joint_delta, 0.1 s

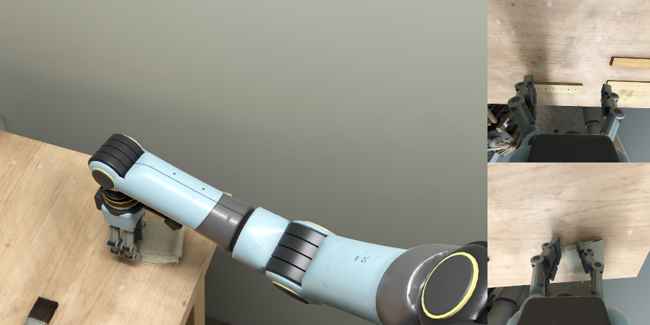R joints 29 27 64 22 -95 -8, 505 -474 902, 0 -1 -100, -5 -100 1, 31. L joints 52 0 60 0 -112 0, 614 241 1053, 0 0 -100, 0 -100 0, 104. Torso joints 582. Camera 171 81 1909, 16 -61 -78, -95 -30 4

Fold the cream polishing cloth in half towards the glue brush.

R493495504489511503500
